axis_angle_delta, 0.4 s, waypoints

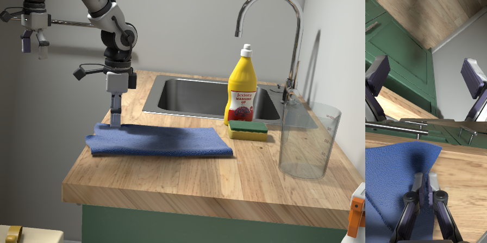R 573 -166 18, 0 0 -100, 57 82 0, 4. L 563 249 107, 0 0 -100, 0 100 0, 96. Camera -123 -1124 412, 66 68 -31, 73 -68 9

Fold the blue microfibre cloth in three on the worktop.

right position: -0.1 -0.2 0.4; rotation: 0.89 -0.46 -0.03 3.1; gripper: 0.0
left position: 0.0 0.0 0.0; rotation: 0.89 -0.40 -0.24 0.1
